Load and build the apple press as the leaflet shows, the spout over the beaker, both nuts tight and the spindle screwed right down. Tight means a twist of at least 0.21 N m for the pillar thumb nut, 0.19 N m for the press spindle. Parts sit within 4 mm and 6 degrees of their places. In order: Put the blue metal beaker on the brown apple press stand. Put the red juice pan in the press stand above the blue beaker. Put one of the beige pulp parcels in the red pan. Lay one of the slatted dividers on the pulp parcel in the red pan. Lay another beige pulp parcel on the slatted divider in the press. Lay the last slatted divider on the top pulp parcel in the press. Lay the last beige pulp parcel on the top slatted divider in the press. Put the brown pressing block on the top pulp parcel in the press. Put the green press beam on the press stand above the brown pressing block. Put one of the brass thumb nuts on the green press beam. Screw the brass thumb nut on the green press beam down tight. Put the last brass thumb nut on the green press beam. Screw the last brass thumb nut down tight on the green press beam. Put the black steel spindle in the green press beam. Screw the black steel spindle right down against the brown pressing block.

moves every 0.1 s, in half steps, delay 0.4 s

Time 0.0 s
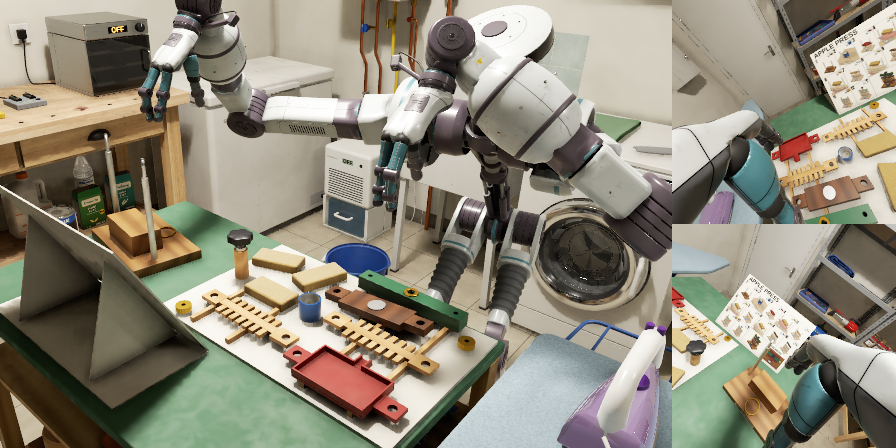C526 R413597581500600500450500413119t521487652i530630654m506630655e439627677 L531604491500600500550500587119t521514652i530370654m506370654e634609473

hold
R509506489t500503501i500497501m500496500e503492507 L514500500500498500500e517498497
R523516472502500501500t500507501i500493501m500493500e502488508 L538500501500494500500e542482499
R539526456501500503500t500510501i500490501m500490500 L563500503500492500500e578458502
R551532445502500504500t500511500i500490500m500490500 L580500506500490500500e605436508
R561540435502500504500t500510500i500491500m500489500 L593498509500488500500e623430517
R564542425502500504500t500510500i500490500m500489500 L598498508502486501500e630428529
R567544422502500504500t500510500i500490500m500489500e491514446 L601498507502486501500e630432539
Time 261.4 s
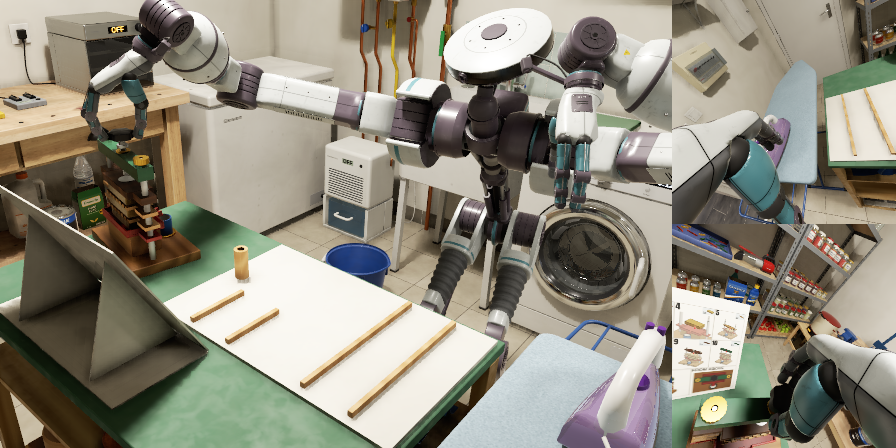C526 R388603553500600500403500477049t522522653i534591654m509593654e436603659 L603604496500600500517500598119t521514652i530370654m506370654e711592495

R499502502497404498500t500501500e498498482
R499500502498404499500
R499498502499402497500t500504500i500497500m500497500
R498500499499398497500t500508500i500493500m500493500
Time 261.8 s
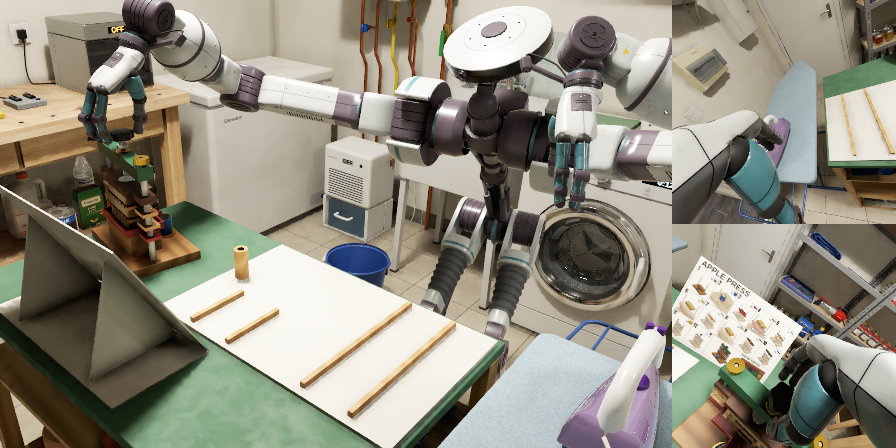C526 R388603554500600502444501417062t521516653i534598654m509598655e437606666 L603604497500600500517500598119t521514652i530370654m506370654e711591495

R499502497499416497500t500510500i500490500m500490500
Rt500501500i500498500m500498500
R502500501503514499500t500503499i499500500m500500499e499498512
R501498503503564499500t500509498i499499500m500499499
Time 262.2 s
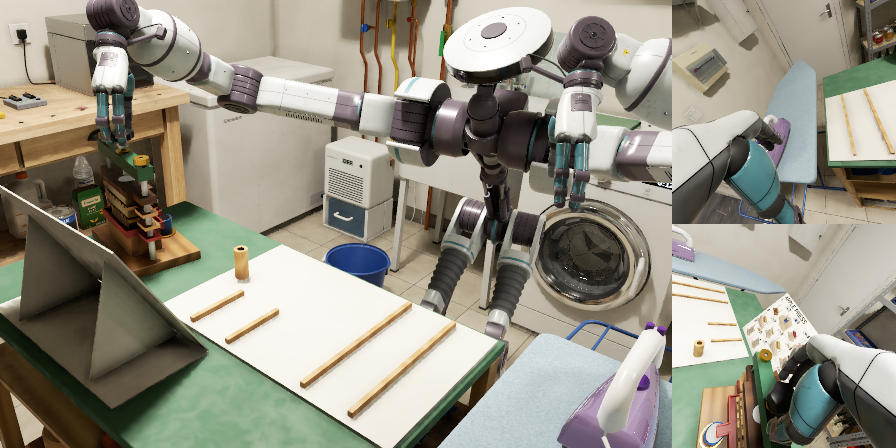C526 R388603554499600500522500403058t522519654i534597654m509597655e435605652 L603604497500600500517500598119t521514652i530370654m506370654e711592495

R502498501500592500500t501513498i499495500m500495499e505510590
R503500499499598502500i500494499
R502500497497596501500t501511499i500492499m500493499
R501500496497596501500t502512498
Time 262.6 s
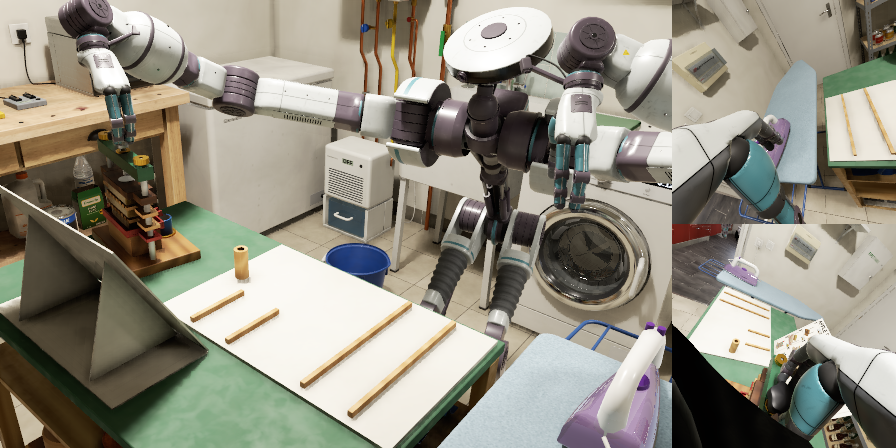C526 R388603554500600501536501407049t521523653i533592654m509592654e436605653 L603604496500600500517500598119t521514652i530370654m506370654e711591495

R502500497499596502500
R502502497501598503500e501490498
R501502496501600503500t502511499i499495499m500496499
R501502496501602503500t501504500i500498500m500498500
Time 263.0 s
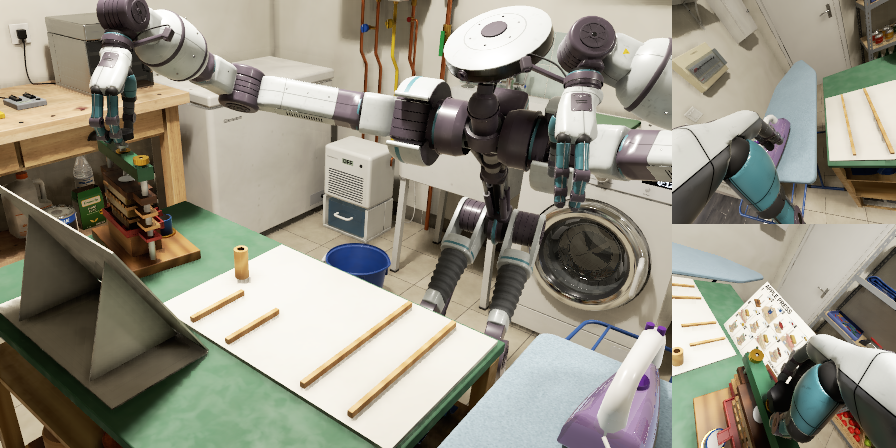C526 R388603554501600501473501404046t521525653i534591655m509591654e437606664 L603604497500600500517500598119t521514652i530370654m506370654e711591495

R499502494501598503500t500499500i500501500m500501500e496478442
R499500494502562501500
R499500497502512501500i500502500m500501500
R499502502502458501500t501500500i500502500m500501500
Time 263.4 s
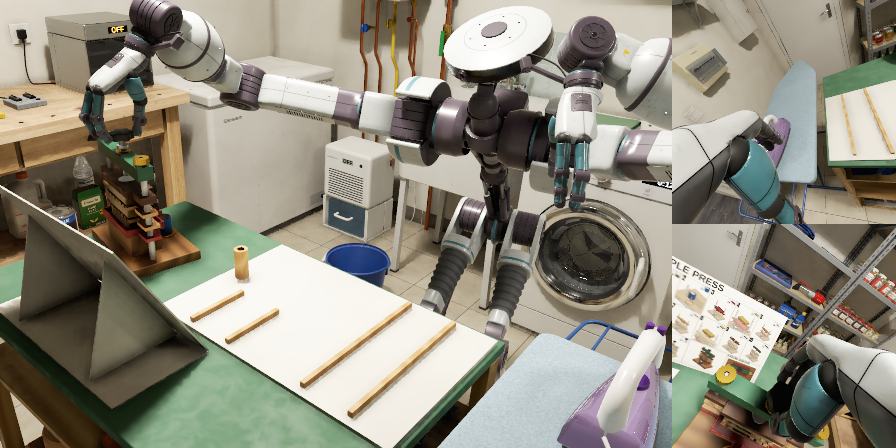C526 R388603554501600500411501455046t520524653i534591655m509590654e437604662 L603604497500600500517500598119t521514652i530370654m506370654e711591495

R501500503502418501500t501498500i500503500m500503500
R502500504500400500500t500494500i500506500m500507500e504516551
R501500503498398499500t500494500m500506500
R501500503497402498500t500497500
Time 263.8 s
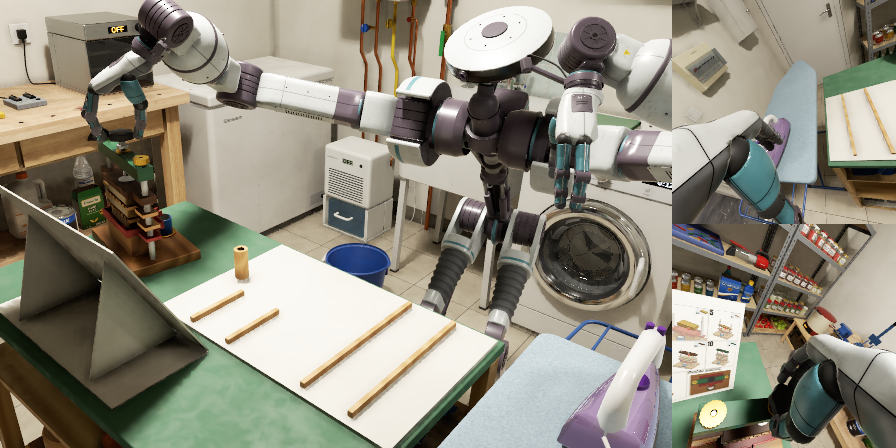C526 R388604553501600500401501487049t520522653i534592655m509592654e436602657 L603605496500600500517500598119t521514652i530370654m506370654e711591495

R499502502497404498500
R499500502498404499500e497498479
R499498502499404497500
R500496500499402497500t500505500i499497500m500497500
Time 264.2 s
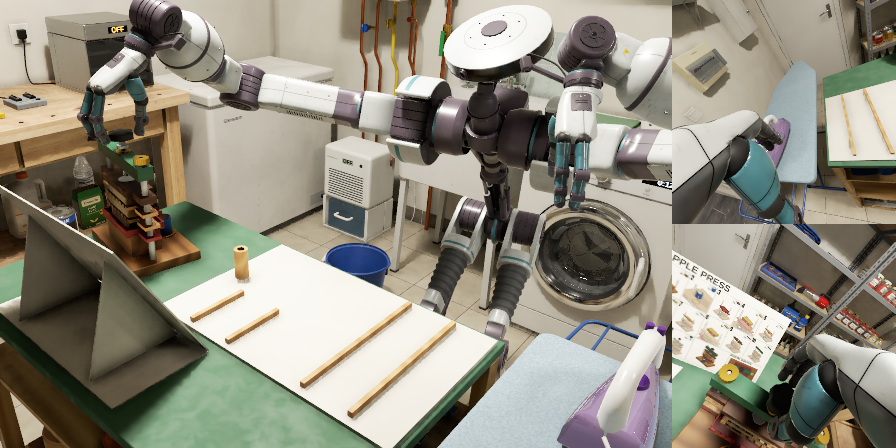C526 R388603554500600501430501428060t521517653i534597655m509598655e437605666 L603604497500600500517500598119t521514652i530370654m506370654e712591495

R498500499499398497500t500508500i499493500m500493500e495482407
R498502499499416497500t500511500i500490500m500490500
Rt500510500i500495500m500494500
R501498498503514499500t500499500i500499500m500499500
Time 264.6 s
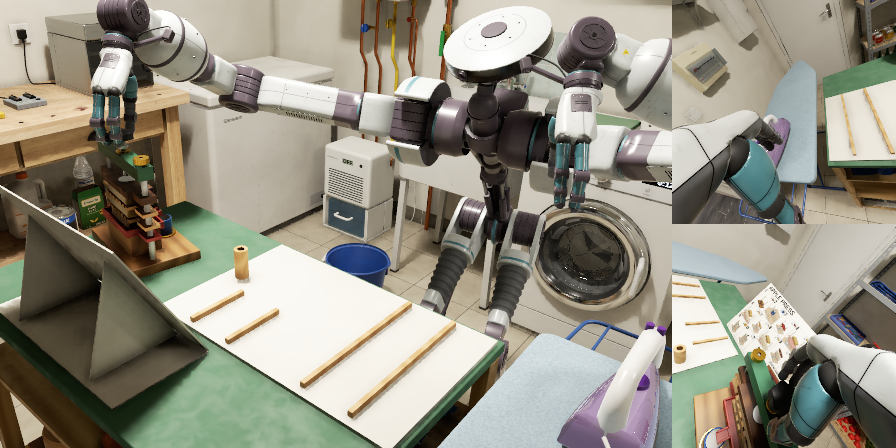C526 R388604554499600501495501400062t521517653i534598655m509599655e436606662 L603604497500600500517500598119t521514652i530370654m506370654e711592495

R502498501503564499500t500504499i500498499m500499499
R502498501500592500500t501509498i499495499m500497499e505514590
R502498501499598502500t502514498i499494499m500495499
R503500499497596501500t502512498m500495499
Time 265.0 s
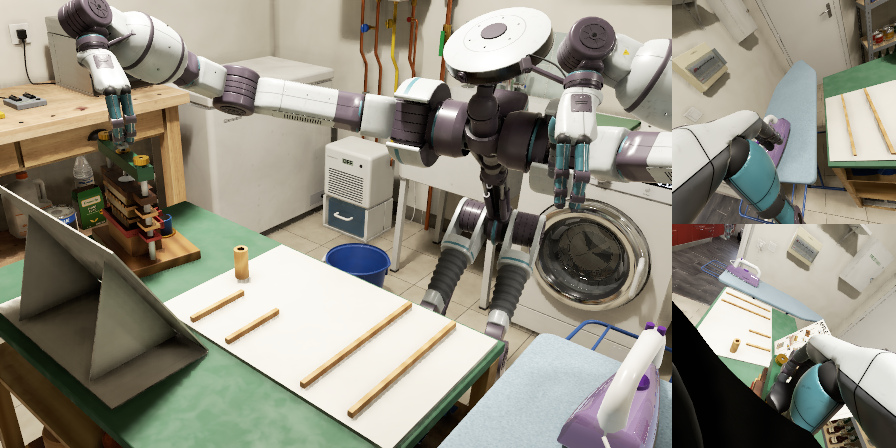C526 R388604554500600499548500412047t521524654i534591655m509591655e435603647 L603605496500600500517500598119t521514652i530370654m506370654e711592495

R504500498497596501500t502513498i499492499m500493498
R502500497499596502500i499492499e504496522
R502500497499598502500
R501500496501600503500t502511498i499494499m500495499
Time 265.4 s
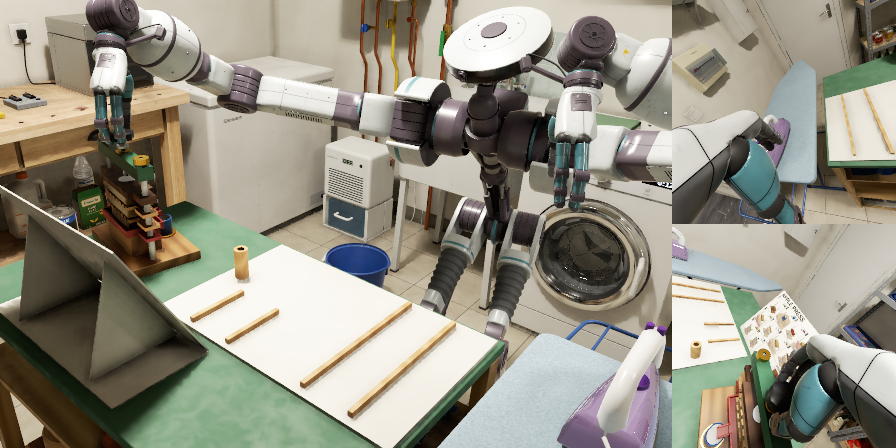C526 R388604554500600502482502402046t521525653i534591655m509591654e437606664 L603604497500600500517500598119t521514652i530370654m506370654e711592495

R501500496501602503500t501504500i500498500m500498500e495480453
R501500496501600503500t499500500i500501500m500501500
R501500496502562501500t501500500
R501502496503516502500t501500500i500502500m500501500
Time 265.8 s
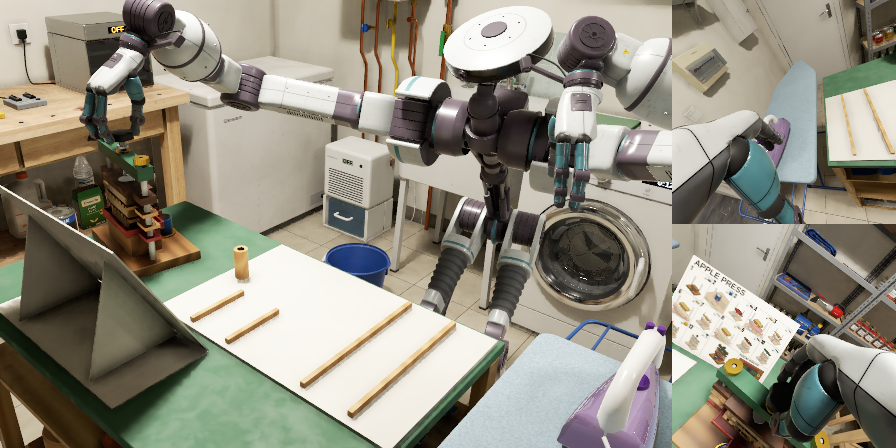C526 R388604554501600500421501439045t520525653i534591655m509590654e437605665 L603604497500600500517500598119t521514652i530370654m506370654e711591495

R500500500t501500500m500501500
Rt501498500i500503500m500503500
Rt500494500i500506500m500507500
Rt501494500
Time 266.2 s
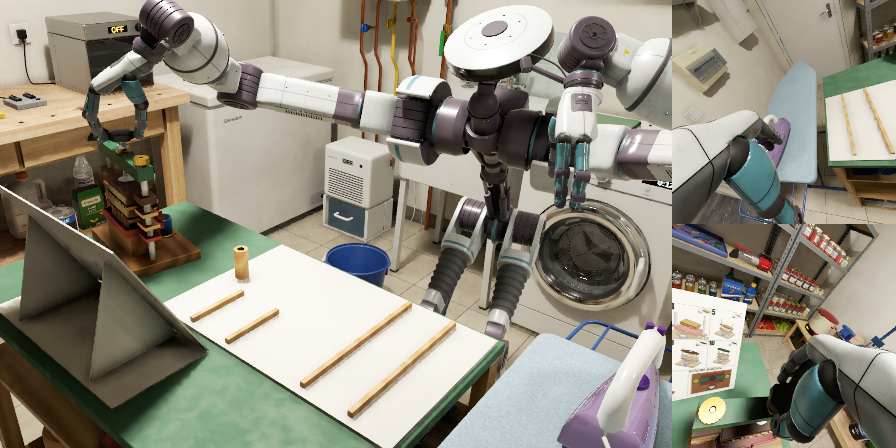C526 R388604553501600499401500489049t520522653i534592655m509592654e436602657 L603605496500600500517500598119t521514652i530370654m506370654e711591495

Rt501497500
R500500500500486500500m500501500
R500500500501448498500e505506539
R501500503499412497500
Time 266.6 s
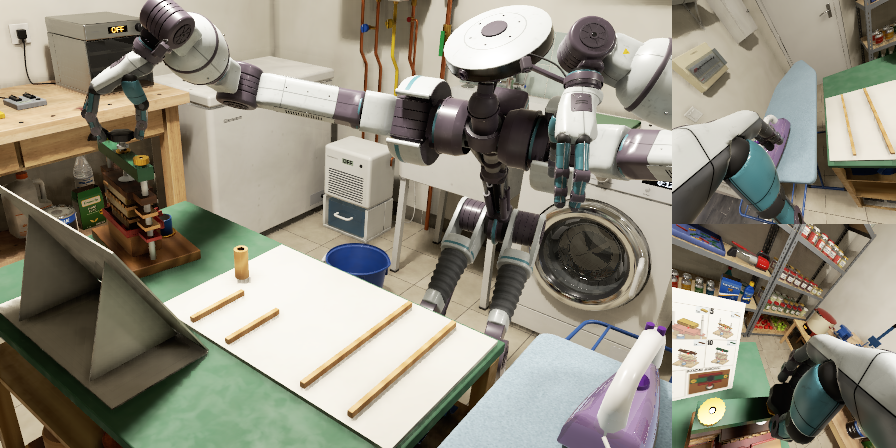C526 R388604554500600500401500488055t520520653i534595655m509595655e436602657 L603604497500600500517500598119t521514652i530370654m506370654e712591495

R499498504498400499500
R498498503497400498500
R499500502497402498500e502506516
R500502500497404498500
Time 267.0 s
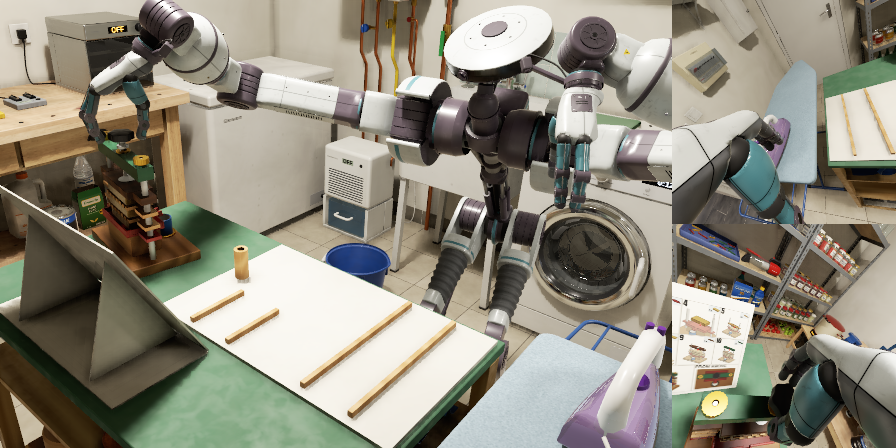C526 R388604553500600502407501463061t521517653i534598655m509599655e437604663 L603605496500600500517500598119t521514652i530370654m506370654e711592495

R499500502497404498500
R497500501498404499500t500501500i500499500m500499500
R497500501499402497500t500505500i500495500m500496500
R498502499499398497500t500508500i500492500m500492500e495478403
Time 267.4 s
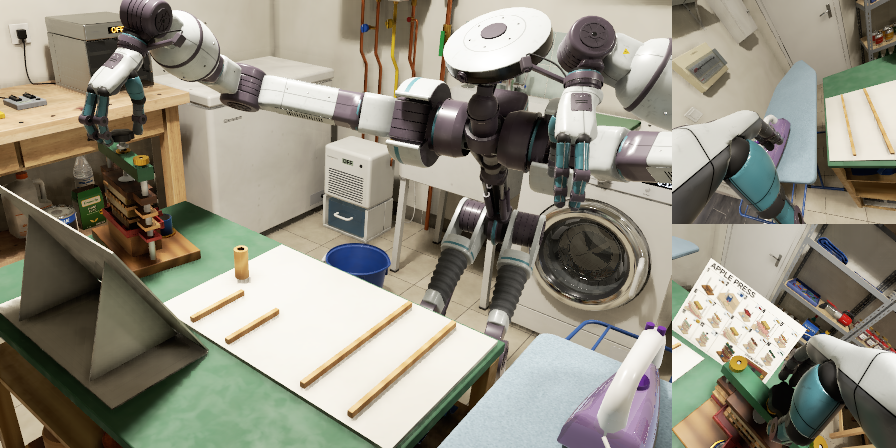C526 R388604554500600502449501414061t521517653i534598655m509599655e437606667 L603604497500600500517500598119t521514652i530370654m506370654e711592495

R499502497501428498500t500510500i500490500m500490500
R501498498501476498500t500509500i500498500m500495500
R502498501503532499500t500499500i500501500
R501500503502576501500t500504499i499497499m500499499
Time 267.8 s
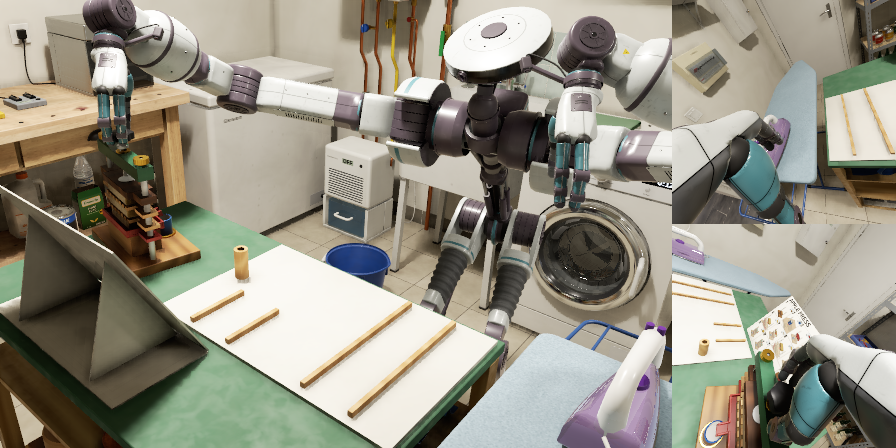C526 R388604554499600500519500402059t521518653i534597655m509598655e436605656 L603604497500600500517500598119t521514652i530370654m506370654e711592495

R502500501500596500500t502509498i499493499m500496498e507516591
R503500499497598501500t502513498i499491499m500493498
R501500498497598501500
R501500498499596502500t502513498m500492499
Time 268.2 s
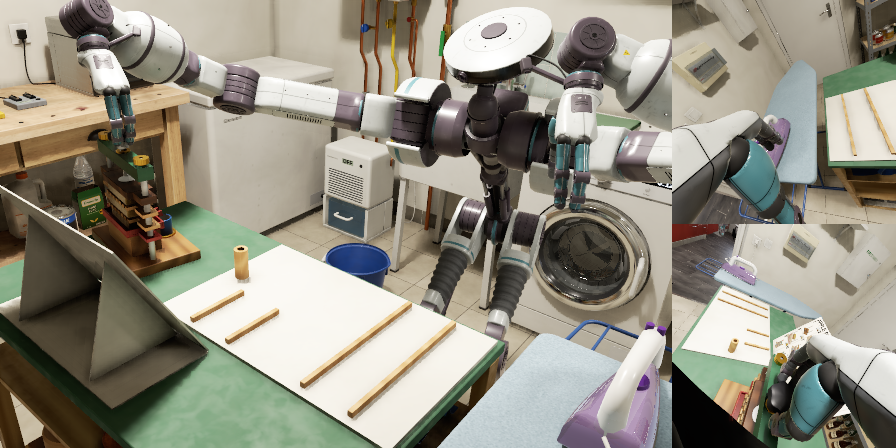C526 R388604554500600501531501405049t521523654i534592655m509591655e436605655 L603604496500600500517500598119t521514652i530370654m506370654e711592495

R501500498499596502500e503492514
R502500497499598502500
R502500497501602503500t501509499i499495499m500496499
R501502496501604503500t500502500i500499500m500499500e495476446
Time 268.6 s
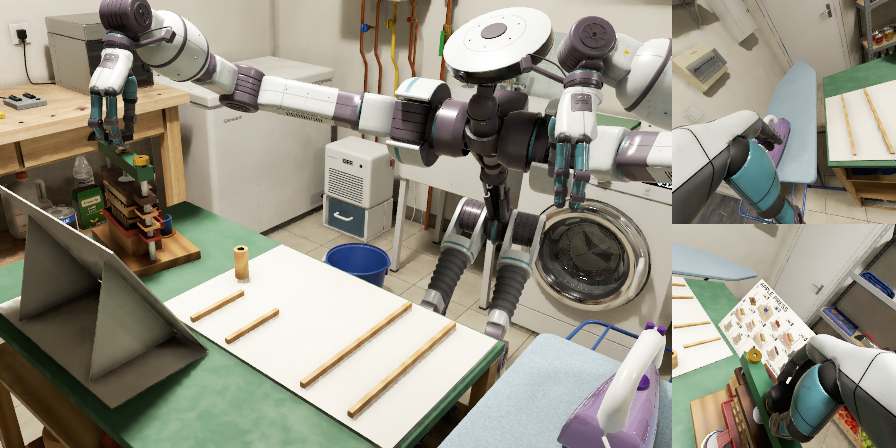C526 R388604554501600501468501405046t521524653i534590655m509590654e437606665 L603604497500600500517500598119t521514652i530370654m506370654e711592495

R499500494501590503500t500499500i500501500m500501500
R501500496502548501500
R499502497503496502500t501500500i500502500m500501500
R499502502502444501500t501500500i500502500m500501500
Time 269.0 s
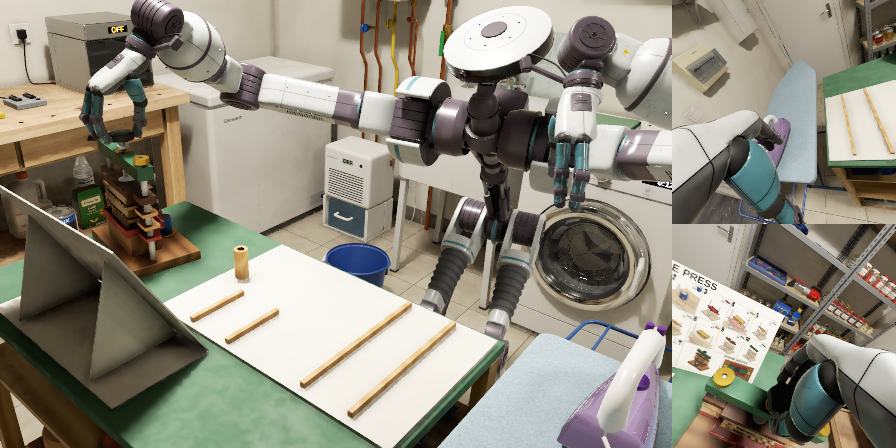C526 R388604554501600500413501451046t521524653i534590655m509590655e437604664 L603604497500600500517500598119t521514652i530370654m506370654e711591495

R499500504500410500500t501497500i500504500m500503500
R499500504500400500500t500493500i500508500m500507500e506516552
R501500503498400499500m500506499
R500498500497402498500t500498500i500503500
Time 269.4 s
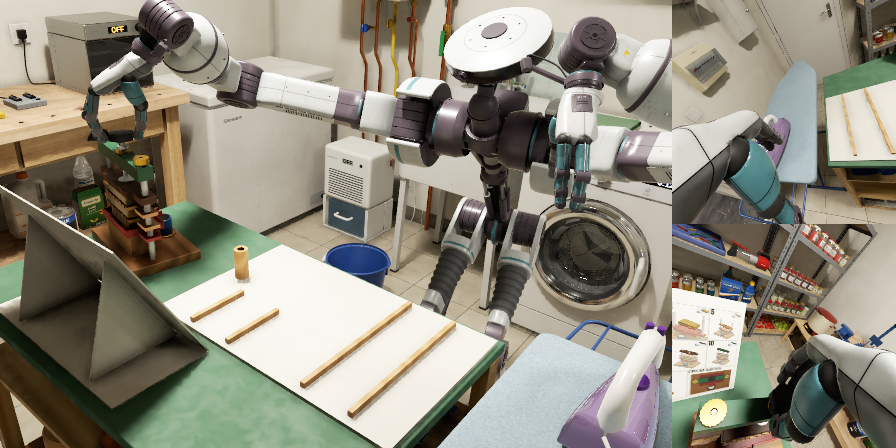C526 R388604553500600500401500485049t520522653i534591655m509592655e436602658 L603605496500600500517500598119t521514652i530370654m506370654e711592495

R499500502497402498500
R499500502498404499500e496496473
R499500502499404497500t500502500i500499500
R500498500499402497500t500505500i500496500m500496500
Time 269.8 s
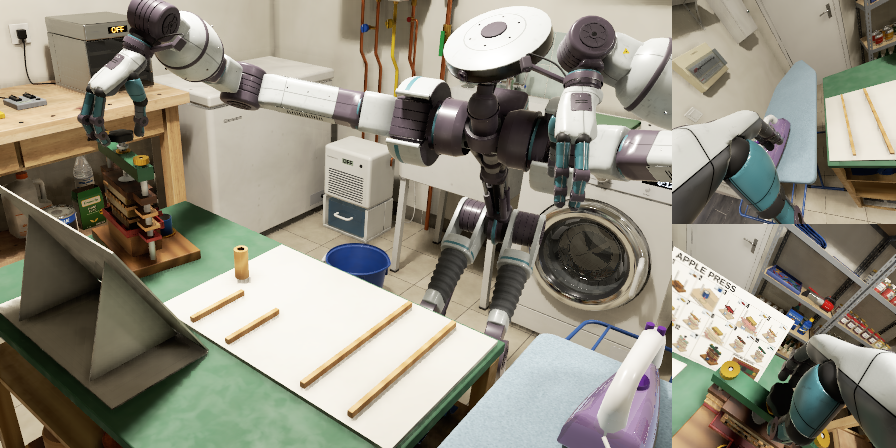C526 R388604554500600502434501425062t521516653i534598655m509598655e437605667 L603604497500600500517500598119t521514652i530370654m506370654e711591495

R499500497499400497500t500509500i500492500m500492500
R499502497501430498500t500511500i500490500m500490501
R499502497501474498500t500509499i500494499m500495500
R502500501503530499500t500499500i500498500m500499500e502502533
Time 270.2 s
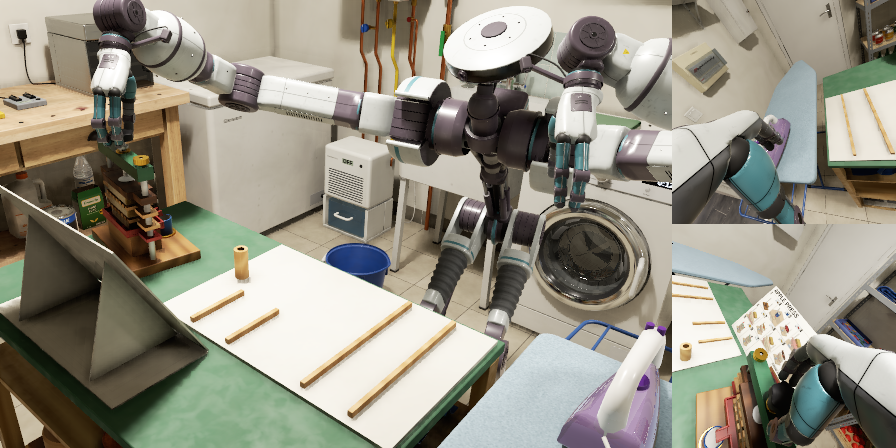C526 R388604554499600501510501400061t521517653i534598655m509599654e436605657 L603604497500600500517500598119t521514652i530370654m506370654e711591495

R502500501503576499500t500504499i499496499m500498499
R501500503500596500500t502510499i499494499m499496499
R500500500497598501500t502514497i499492498m499494498e509512580
R501500498497598501500t502513498
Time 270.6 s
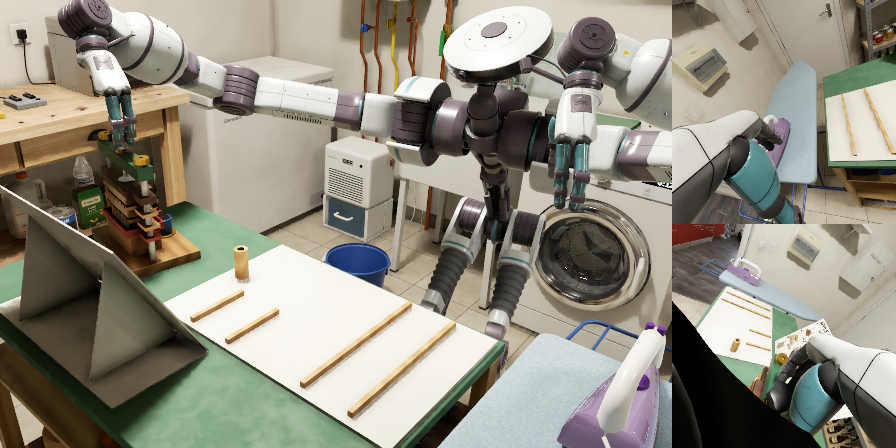C526 R388604554500600500548500412047t521524654i534591655m509591655e435603648 L603605496500600500517500598119t521514652i530370654m506370654e711591495

R501500498499596502500t502514498i499491499m500494499
R499500497499596502500m500494499
R501500496499598502500e500488493
R501500496501600503500t501509499i499495499m500497499
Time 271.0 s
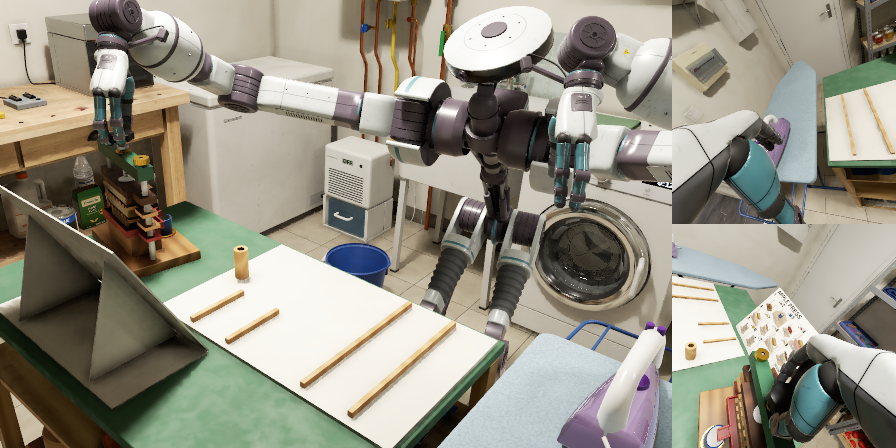C526 R388604554501600501477501403046t521524653i534590655m509590654e437606666 L603604497500600500517500598119t521514652i530370654m506370654e711592495

R501500496501604503500t500502500i500499500m500499500
R501500496501592503500t501500500i500501500m500501500e496478442
R501500496503548502500t501500500i500501500m500501500
R500498500503496502500t501500500i500502500m500501500
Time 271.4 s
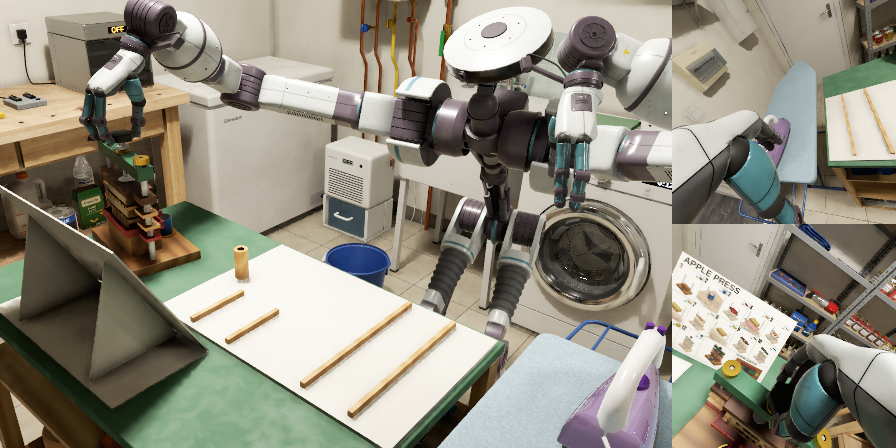C526 R388604554502600500424501435046t520523653i534589655m509589654e437605666 L603604497500600500517500598119t521514652i530370654m506370654e711591495

R501500503502444501500t501499500i500502500m500501500
R501500506500410500500t500497500i500504500m500504500
R499500504500400500500t500493500i500508500m500508500e505514549
R499500502498400499500t500495500m500506500
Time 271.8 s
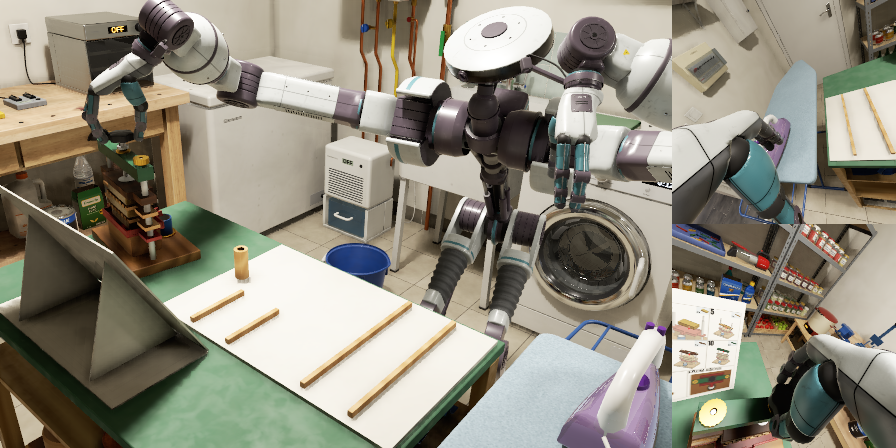C526 R388604553501600499401501489049t520522653i534590655m509591655e436601657 L603605496500600500517500598119t521514652i530370654m506370654e711591495

R500500500497402498500t501498500i499504500
R500500500497402498500t501501500
R499500502498404499500
R499500502499404497500t500502500i500499500m501499500e495488451
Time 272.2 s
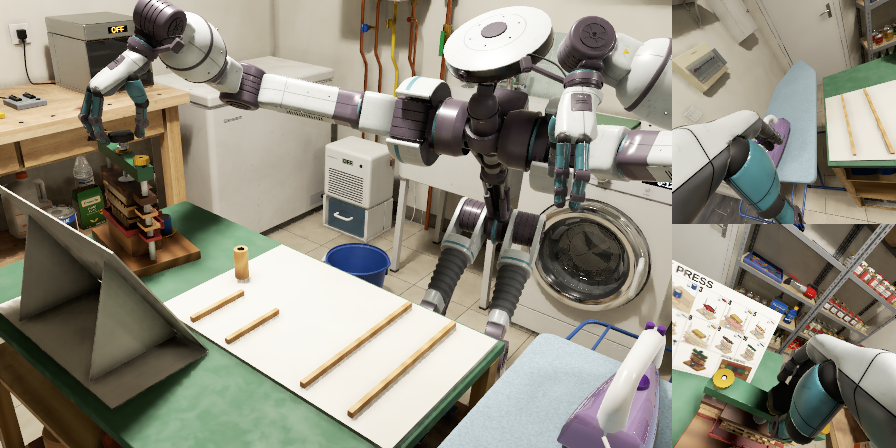C526 R388604554500600502427501431060t521517654i534597655m509597655e437605667 L603604497500600500517500598119t521514652i530370654m506370654e711591495

R499500502499402497500t500505500i500495500m501495500
R500498500499398497500t500508500i500492500m500492500
R499500497501428498500t500511500i500490500m500490500
R499500497501474498500t500505500i500494500m500500499
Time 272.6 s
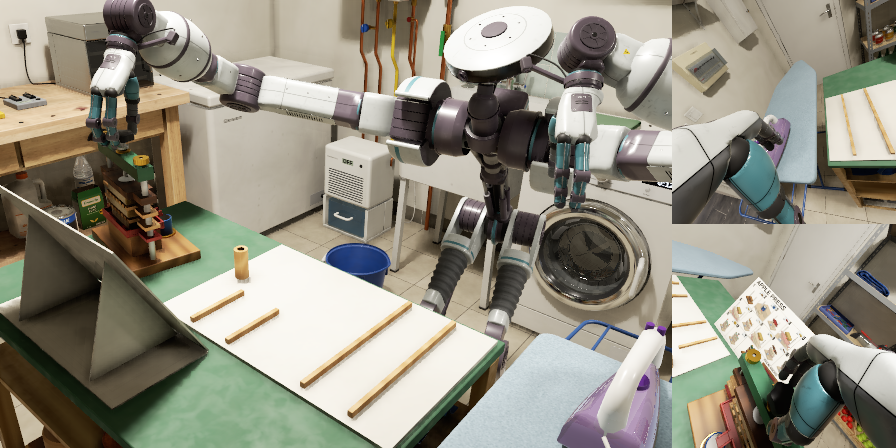C526 R388604554499600501491501400061t521517653i534599655m509599655e436605662 L603604497500600500517500598119t521514652i530370654m506370654e711591495

R501500503t500500499i500498499m500499499
Rt500506499i500497499m500497499
Rt501510498i499494499m500493499
Rt501512498i499492499m500493499
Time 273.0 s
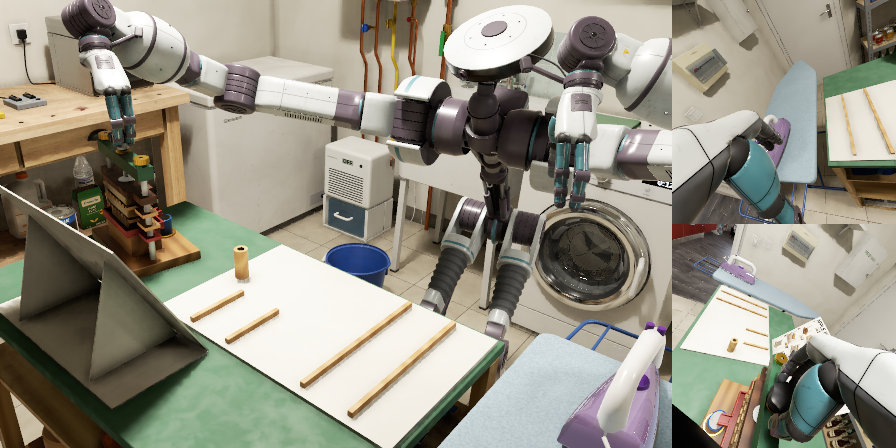C526 R388604554500600499547500412048t522523654i534591655m509591655e435603649 L603604496500600500517500598119t521514652i530370654m506370654e712591495

R500500500500502500500
R500500500500532500500t501512498i499492498m499493498
R500500500502574501500e504510577
R499500502500596500500t500513498i499493499
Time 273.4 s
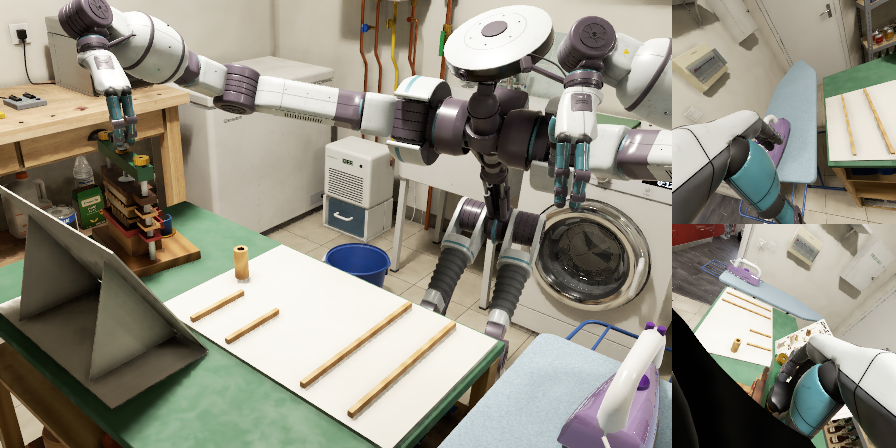C526 R388604554500600500547500412046t522525653i534591655m509591654e435603648 L603604497500600500517500598119t521514652i530370654m506370654e712591495

R499500502497598501500
R500500500499598502500
R500500500499596502500e505500535
R498500499499596502500
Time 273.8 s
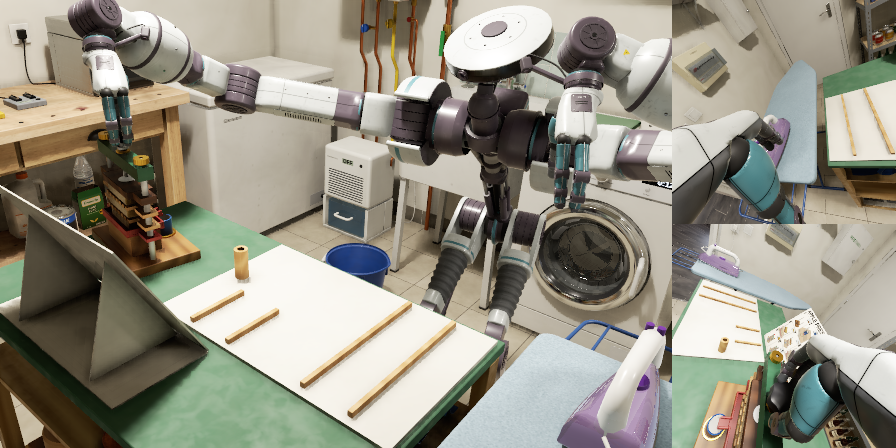C526 R388604554500600502513502401045t522524653i534590654m509590654e436605660 L603605497500600500517500598119t521514652i530370654m506370654e711592495

R498498499499598502500
R499498497501600503500t501509499i499496499m500496499e497484469
R499500497502602501500t500502500i500499500m500499500
R499500497502590501500t501500500i500501500m500501500e496476445
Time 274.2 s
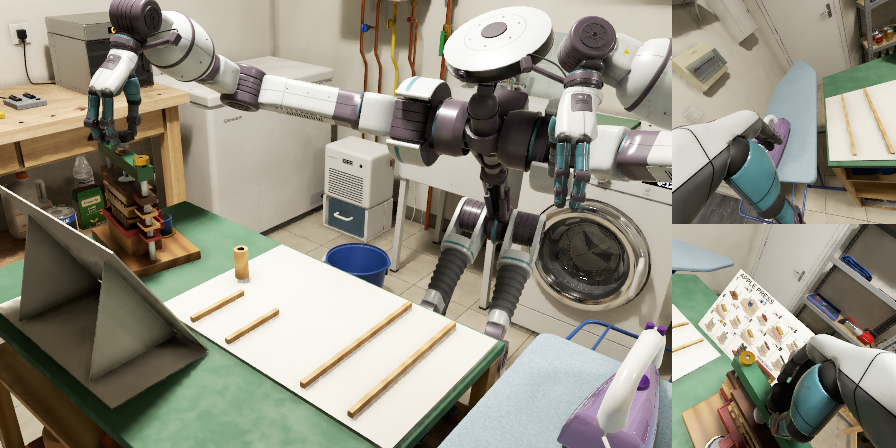C526 R388604554501600501444501417045t521524653i534590655m508590654e437605668 L603604497500600500517500598119t521514652i530370654m506370654e711591495

R499500497503548502500t501500500
R501500498503496502500t501500500i500502500m500501500
R502500501502444501500t500499500i500502500m500501500
R501500503500410500500t500497500i500504500m500504500
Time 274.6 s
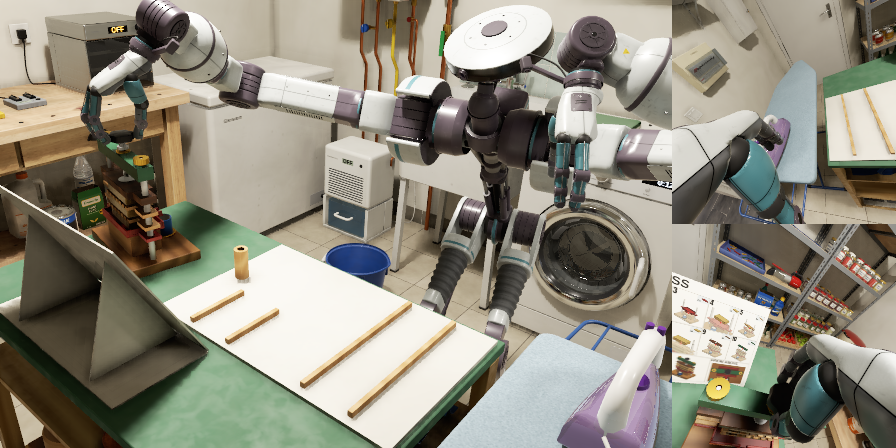C526 R388604554501600499405501469046t521523653i534590655m508590654e437603662 L603604497500600500517500598119t521514652i530370654m506370654e711591495

R499500504500398500500t500493500i500507500m500508500e505516547
R499500502498398499500t500495500m500506500
R500500500498402499500t500498500
R500500500498402499500m501500500
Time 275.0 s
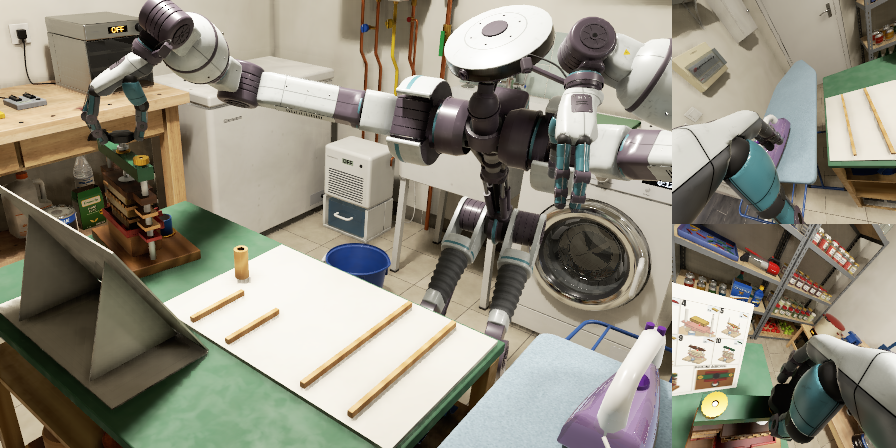C526 R388604553500600500404500472050t521522653i534592655m508592654e437602661 L603605496500600500517500598119t521514652i530370654m506370654e712591495

R499500502498404496500e496494471
R499500502498404496500t500502500i500499500
R497498501499400497500t500506500i500496500m500496500
R498500499499398497500t500509500i500492500m500493500
